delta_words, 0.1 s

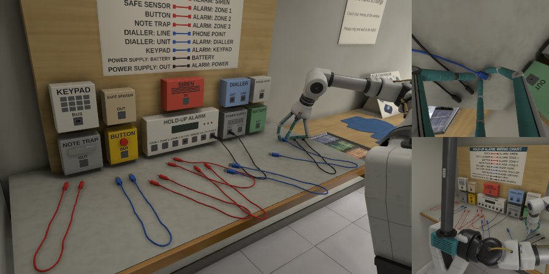R 383 483 1169, -19 94 29, -52 -34 78, 28, tips 0 -19 167, 19 10 200, -18 10 200. Base. Camera 495, 2 39 92, 100 -5 0

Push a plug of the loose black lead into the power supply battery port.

R up 5 near 1 cw 1 open 1t500500500i501500500m499501500
